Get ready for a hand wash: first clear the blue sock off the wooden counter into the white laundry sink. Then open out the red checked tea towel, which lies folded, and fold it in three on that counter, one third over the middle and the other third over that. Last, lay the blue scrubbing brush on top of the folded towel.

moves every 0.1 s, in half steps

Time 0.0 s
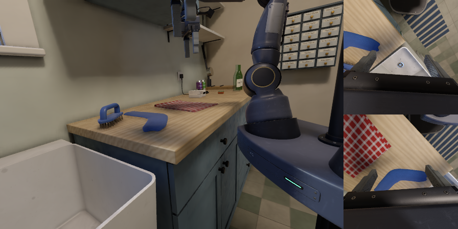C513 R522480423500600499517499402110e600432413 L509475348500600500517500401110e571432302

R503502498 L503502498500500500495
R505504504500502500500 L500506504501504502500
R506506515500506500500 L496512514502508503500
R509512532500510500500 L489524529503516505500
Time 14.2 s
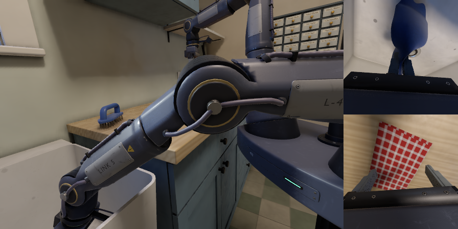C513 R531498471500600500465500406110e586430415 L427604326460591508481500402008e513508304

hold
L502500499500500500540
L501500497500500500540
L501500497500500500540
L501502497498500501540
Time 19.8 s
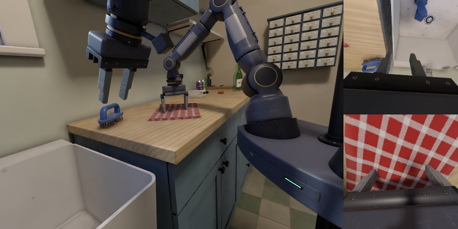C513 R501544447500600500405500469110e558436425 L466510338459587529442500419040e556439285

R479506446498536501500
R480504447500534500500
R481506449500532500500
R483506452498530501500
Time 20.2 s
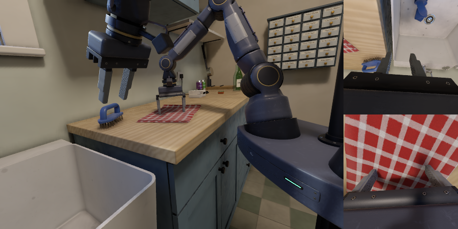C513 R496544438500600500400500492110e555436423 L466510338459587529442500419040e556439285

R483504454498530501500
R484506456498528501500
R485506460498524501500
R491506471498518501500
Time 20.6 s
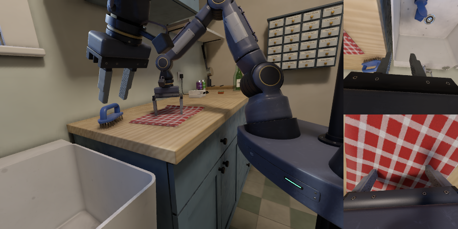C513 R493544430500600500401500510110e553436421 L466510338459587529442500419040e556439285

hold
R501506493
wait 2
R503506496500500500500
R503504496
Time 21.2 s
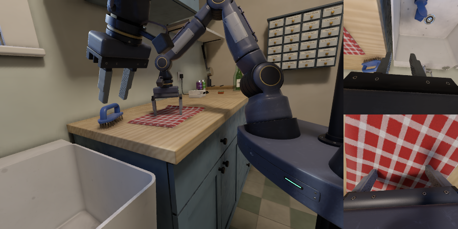C513 R492544429500600500401500513110e553436420 L466510338459587529442500419040e556439285

R502498495
R501488493
R493472488500502500500
R484458484500506500460
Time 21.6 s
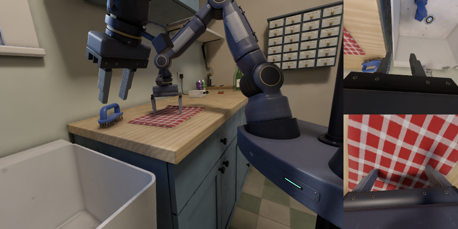C513 R492541428500600500401500513110e554436420 L466510338459587529442500419040e556439285

R468452476500512500460
R454450466500518500460
R437456457500524500500
R425464453500530500460
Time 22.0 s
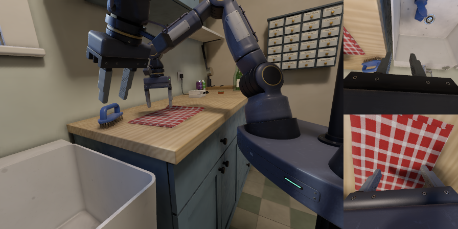C513 R484532423500600500403500523090e551436417 L466510338459587529442500419040e556438285

R416470448500534500460
R415472447501534502470
R422474452501532502500
R435478458499528503500
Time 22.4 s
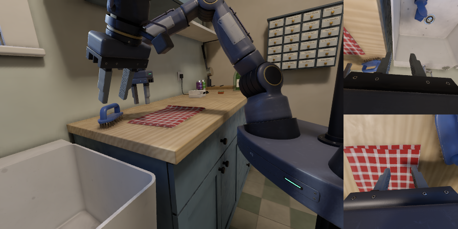C513 R465525412500600500412500547040e539440410 L466510338459587529442500419040e556438285

R454484471498520501500
R469490478500514500500
R484496488
hold
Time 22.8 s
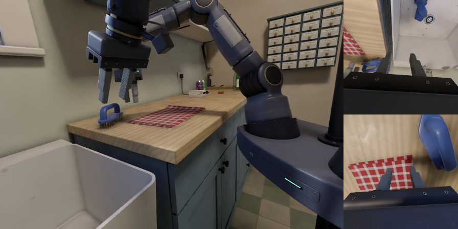C513 R458522407501600500418501557040e533443407 L466510338459587529442500419040e556438285

R502500499
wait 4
R503502501
hold
hold
hold
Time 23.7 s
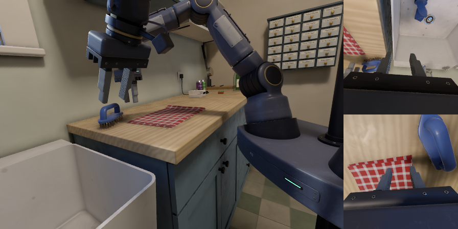C513 R457522407500600500417500556040e533443407 L466510338459587529442500419040e556438285

R505516504
R506536510500498500500
R506560519500496500500
R507574524500494500500
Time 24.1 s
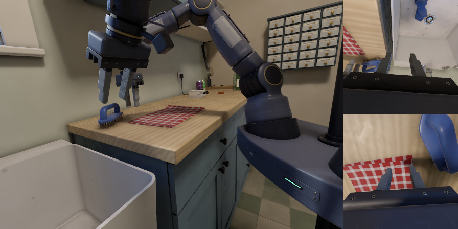C513 R458529409500600500417500555040e531444408 L466510338459587529442500419040e556438285

R507574521500494500500
R506564515500494500500
R504546507
R504530503
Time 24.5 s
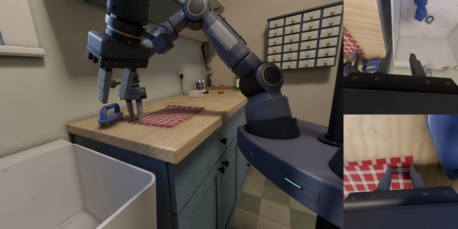C513 R458542413501600500415501552040e528447409 L466510338459587529442500419040e556438285

R502512499
hold
hold
R502502499501500502490
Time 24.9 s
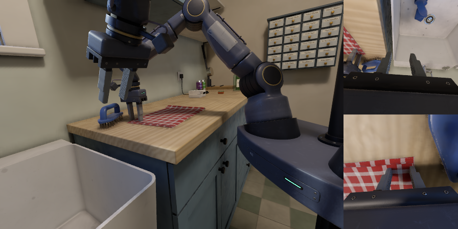C513 R458543413501600500415501552040e527447409 L466510338459587529442500419040e556438285

R502502499501500502490
R503502501500502500490
R502502499500502500490
R502502499500502500490
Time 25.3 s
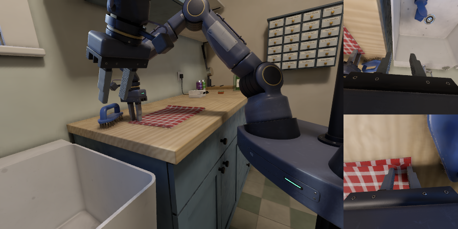C513 R458543413500600500415500553022e527447409 L466510338459587529442500419040e556438285

R502502499500502500490
R500502500500502500490
R500502500500502500491
R502502499500500500495
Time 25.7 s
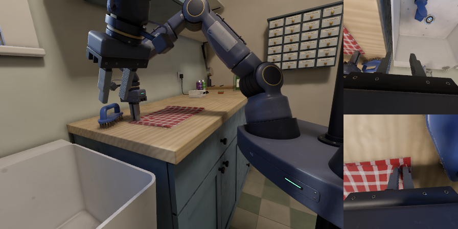C513 R458543413500600500416500554003e527447409 L466510338459587529442500419040e556438285

R503502501500500500495
hold
R502502499
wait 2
R504496503
R507486505
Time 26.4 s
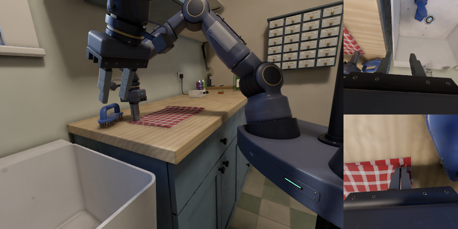C513 R458543413501600500416500554002e527447409 L466510338459587529442500419040e556438285

R511472512
R515460519
R523450533
R530444545
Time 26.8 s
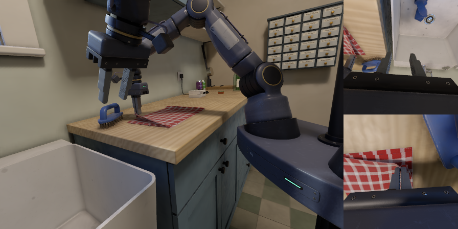C513 R461535418500600500416500554002e532444411 L466510338459587529442500419040e556438285

R539444561
R545446571
R552452581498500501500
R554460584497500502500
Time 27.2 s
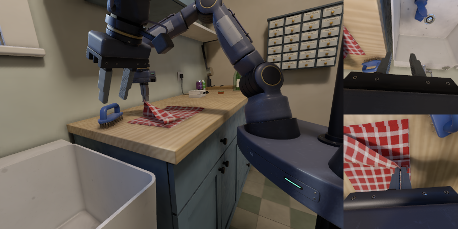C513 R470524432500600499416500554002e542439416 L466510338459587529442500419040e556438285

R557472589495500503500
R558482591493500504500
R560492595491500505500
R561498596491500505500
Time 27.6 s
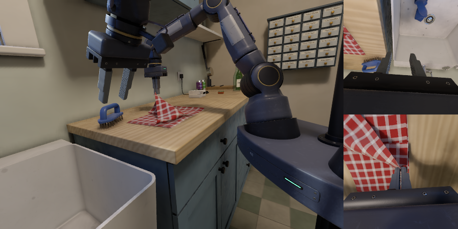C513 R481520451497600494416500554002e551438422 L466510338459587529442500419040e556438285

R560502595492498507500
R562500594491498508500
R563500595490500506500
R561502596490500506500
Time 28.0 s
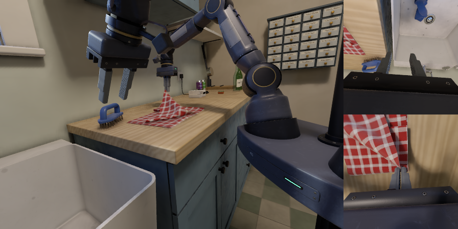C513 R492520469493599488415500553002e553439427 L466510338459587529442500419040e556438285

R561502596490500506500
R564502597491500508500
R560502595491500508500
R561502596491498508500
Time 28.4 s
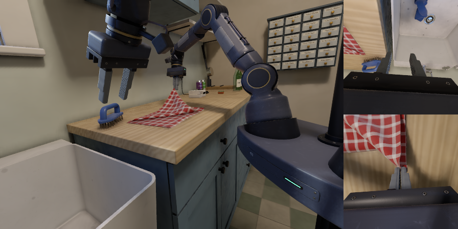C513 R505520489488597481415500553002e550445436 L466510338459587529442500419040e556438285

R561502596490498506500
R561502592491500505500
R555510586494500506500
R552518581497500506500
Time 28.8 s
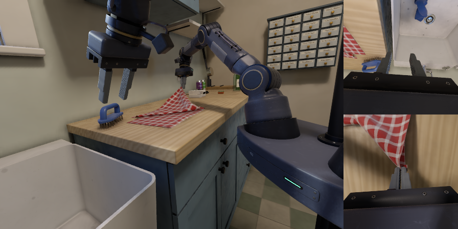C513 R518520511484595473415500552002e549458451 L466510338459587529442500419040e556438285

R547530572500500504500
R542538563505500504500
R539546556509500504500
R537548553511500503500
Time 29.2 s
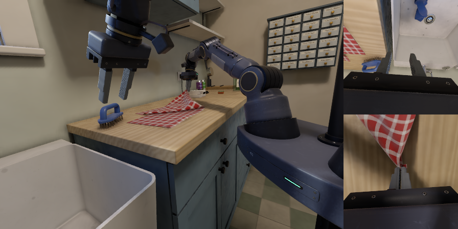C513 R526526524481595474415497552002e553471462 L466510338459587529442500419040e556439285

R534550552511500503500
R534550552509500504500
R533546546508500502500
R526538538508500502500
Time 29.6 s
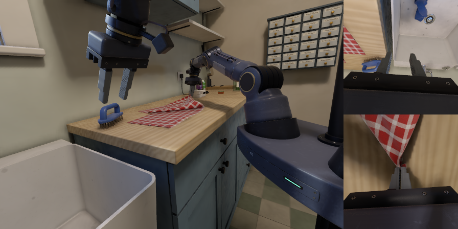C513 R533537535479596480415492552002e557481469 L466510338459587529442500419040e556439285

R519526526
R513518515505502502500
R508510507
hold
